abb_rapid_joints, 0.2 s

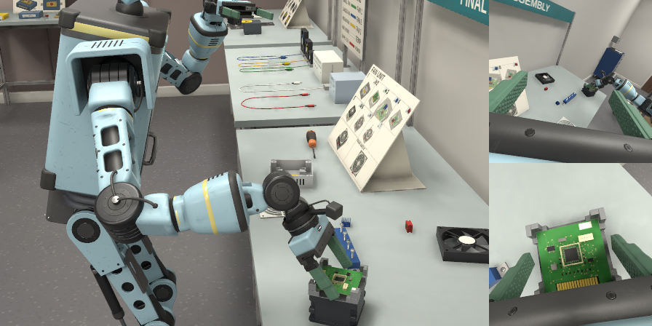R joints 17 56 7 95 -139 69 27, 477 -604 82, 52 -24 -82, -43 -90 -1, 104. L joints 44 47 13 134 -79 64 2, 386 216 460, 49 -87 -7, -86 -49 14, 110. Torso joints 489. Base. Camera 237 -1605 756, 6 92 -39, 100 -7 -2
T_ROB_R: MoveAbsJ [16.5,56.2,7.3,95.2,-138.5,69.4,27.0], vmax, fine, tool0;
T_ROB_R: g_MoveTo 104.0;
T_ROB_L: MoveAbsJ [43.6,46.7,13.2,134.0,-79.1,64.0,2.4], vmax, fine, tool0;
T_ROB_L: g_MoveTo 110.0;
Set_torso [489.0];
Set_base [0.0,0.0,0.0];

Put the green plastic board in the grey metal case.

T_ROB_R: g_MoveTo 66.7;
